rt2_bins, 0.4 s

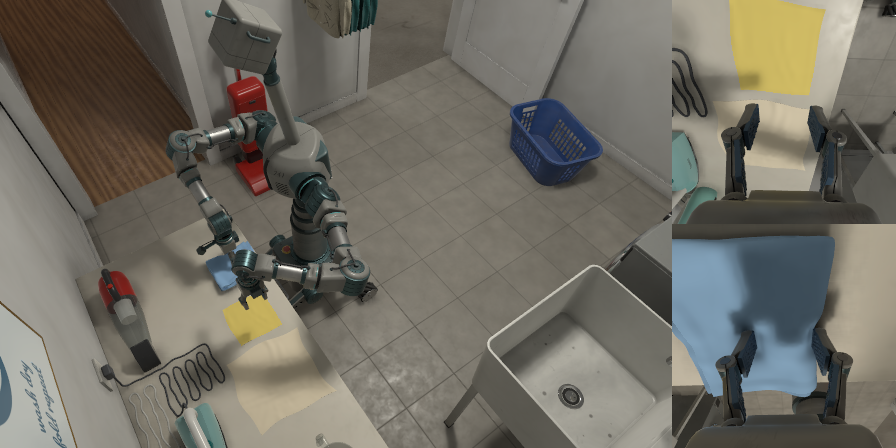R 400 107 781, 0 0 -100, 2 -100 0, 63. L 421 397 925, 1 0 -100, -100 -2 -1, 55. Base. Camera 596 1156 2310, -32 -51 -80, -85 53 0

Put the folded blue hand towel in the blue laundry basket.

0 128 138 128 128 127 129 135 128 128 128 128 128 128 108 128 128 128
